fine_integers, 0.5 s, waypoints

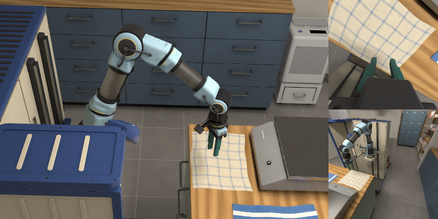R 137 -571 1012, 0 0 -100, -88 -47 -1, 30. Camera -980 -383 2242, 73 0 -68, 2 -100 2
13670,-57122,101167,-26926,16089,-36,2958

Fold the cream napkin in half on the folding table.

4357,-65945,95005,-22427,22023,-68,2958
